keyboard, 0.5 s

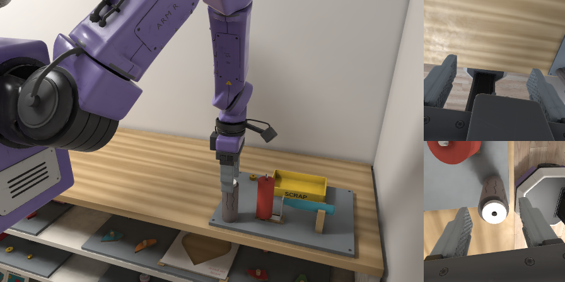R 41 422 700, 0 100 0, -24 0 -97, 62. L -211 157 1008, 0 100 0, 92 0 -40, 94. Base. Camera 537, 0 42 91, 100 1 0

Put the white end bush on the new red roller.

R> x61
